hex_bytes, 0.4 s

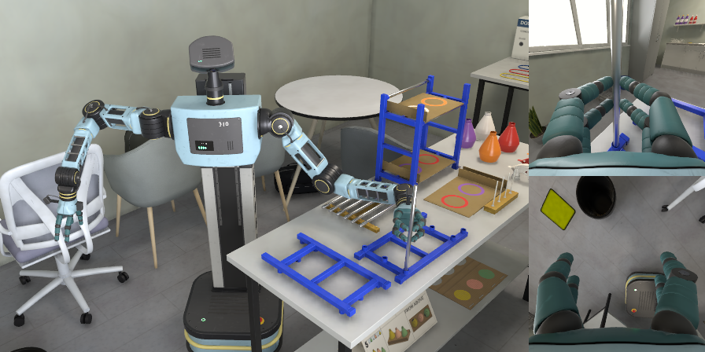R -773 1069 1637, -15 99 -7, 7 8 99, 112, tips 19 -66 131, 19 66 131, -19 66 131, -19 -66 131. L 400 900 1300, -16 0 -99, -99 0 16, 6, tips 19 10 131, 19 -12 131, -19 -12 131, -19 11 131. Base. Camera 1063, -2 47 88, 100 4 0

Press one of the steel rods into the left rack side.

8008008008008008000008008008008008008008008008008008008007917F17FE800800800FFF800800800800800800800800800800800800800800800
